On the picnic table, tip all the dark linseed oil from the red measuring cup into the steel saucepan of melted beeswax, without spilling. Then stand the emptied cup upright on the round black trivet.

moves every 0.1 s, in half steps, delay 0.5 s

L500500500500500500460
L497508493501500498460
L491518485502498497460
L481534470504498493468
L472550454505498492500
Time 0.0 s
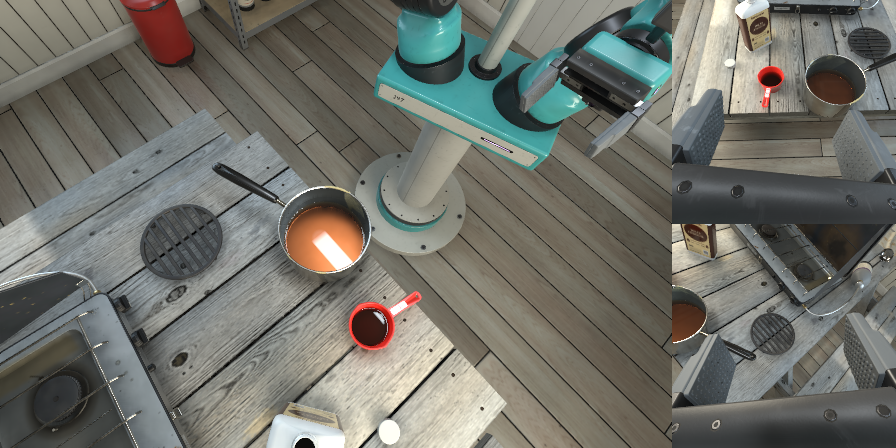C569 R444571363482543412410456497094 L570584319430543443444516581094

L463568439509496489500
L460578432511496490500
L455586425511496490500
L454586429510498492500
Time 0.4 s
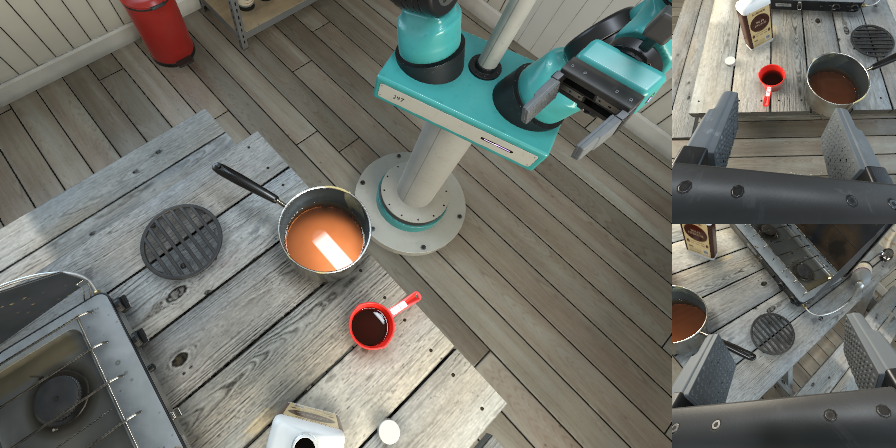C569 R444570363482543412410456497094 L569587317431545443443516581067

L453590428510498492500
L452592430509500494500
L452594433509500496500
L454594438510502499500
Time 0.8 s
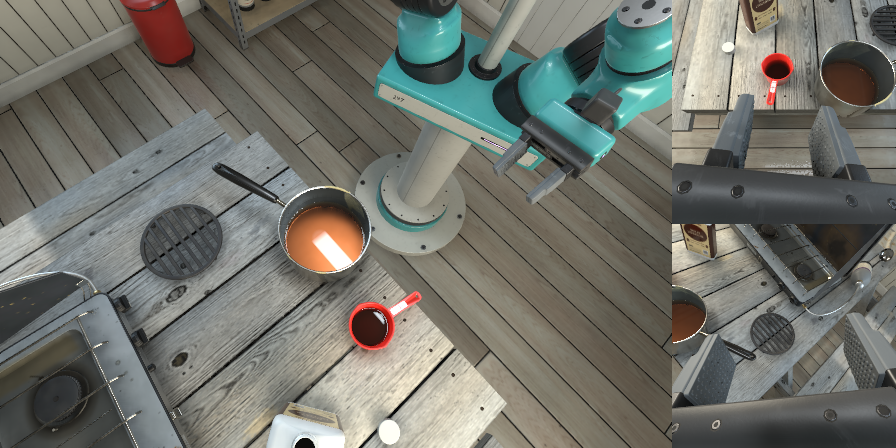C569 R444571363482543412410456497094 L560602303436554445443515581049

L455592444510502499500
L458592450509502501500
L463582461511504502500
L470572469511504502500
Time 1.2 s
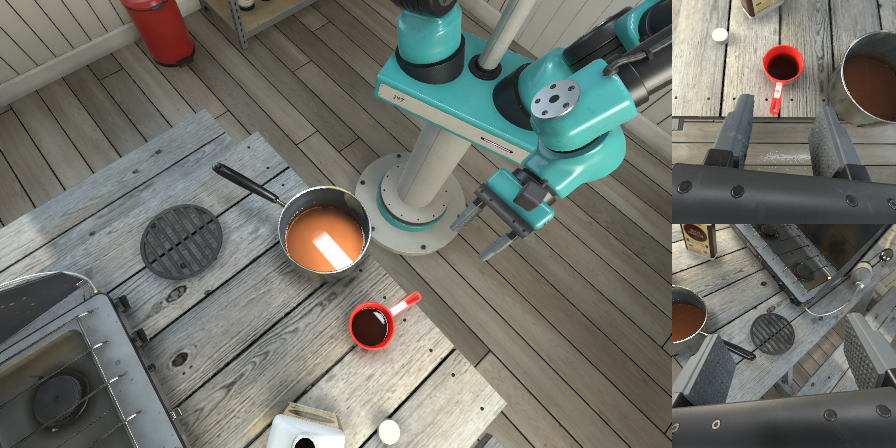C569 R444570363482543412410456497094 L550622288439561449443512582049

L478552482508504503500
L486536492
L493518496502502501500
hold
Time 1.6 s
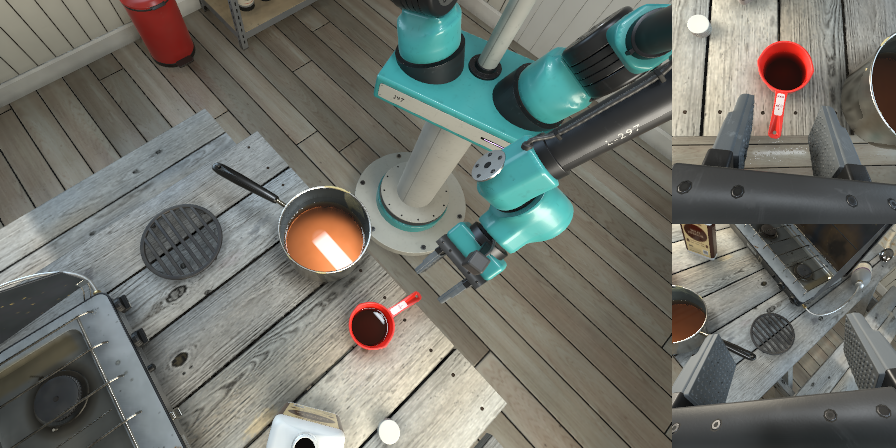C569 R444570363482543412410456497094 L540642276439565455445506583049

hold
hold
hold
L496512500
